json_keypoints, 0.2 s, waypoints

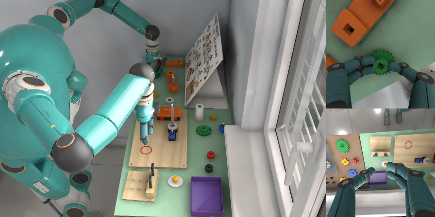R 397 -270 262, 0 0 -100, 13 99 0, 25, tips 0 -21 145, 12 21 146, -12 21 146. L 446 425 8, 0 0 -100, -72 -69 1, 25, tips 0 23 129, 12 -19 130, -12 -19 131. Base. Camera 414 -1147 1114, 3 76 -65, 100 -7 -3
{"right": {"points": [396.6, -269.4, 382.4, 393.9, -291.9, 262.4, 400.0, -247.3, 262.3], "thumb": [0.0, -21.4, 145.4], "index": [11.5, 20.8, 146.2], "middle": [-11.5, 20.7, 146.4]}, "left": {"points": [446.0, 425.1, 127.6, 429.4, 409.1, 7.7, 461.8, 440.1, 7.5], "thumb": [0.0, 22.9, 129.2], "index": [11.5, -18.7, 130.3], "middle": [-11.5, -19.3, 130.6]}, "base": [0.0, 0.0, 0.000]}

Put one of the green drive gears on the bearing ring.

{"right": {"points": [396.6, -269.4, 382.3, 393.9, -292.0, 262.3, 400.0, -247.2, 262.3], "thumb": [0.0, -21.2, 145.3], "index": [11.5, 20.6, 146.2], "middle": [-11.5, 20.6, 146.0]}, "left": {"points": [446.7, 421.7, 138.6, 435.5, 410.9, 18.7, 456.9, 431.4, 18.5], "thumb": [0.0, 19.0, 127.6], "index": [11.5, -15.5, 129.2], "middle": [-11.5, -14.9, 129.4]}, "base": [0.2, 0.1, 0.000]}
